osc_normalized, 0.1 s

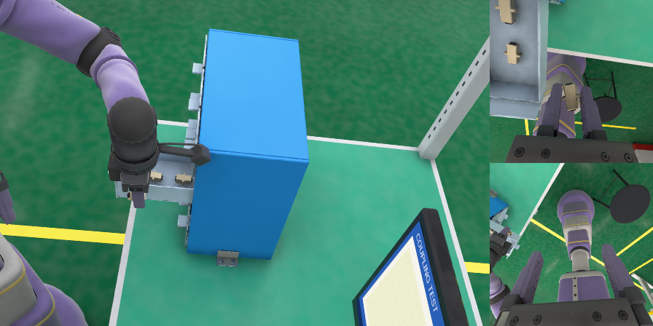R 379 5 520, 0 0 -100, 0 -100 0, 68. L 287 262 246, 2 4 -100, 72 -69 -1, 21. Camera 677 -19 939, -37 52 -77, 69 71 14

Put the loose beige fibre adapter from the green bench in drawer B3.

[-0.003, 0.001, 0.001, 0.000, 0.000, 0.000, -1.00, -0.090, 0.078, 0.023, -0.007, 0.010, 0.006, 1.00]
